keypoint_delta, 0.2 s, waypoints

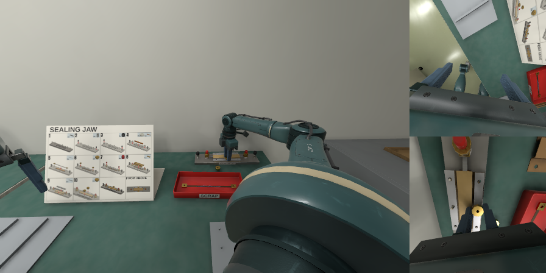R 121 436 595, 1 100 -1, 30 -1 -95, 25. L -378 222 156, 0 100 0, 63 0 78, 110. Base. Head -51 28. Camera 1310, 0 47 88, 100 0 0

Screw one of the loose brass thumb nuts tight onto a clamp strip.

R500500499473500504526500500 B500500500
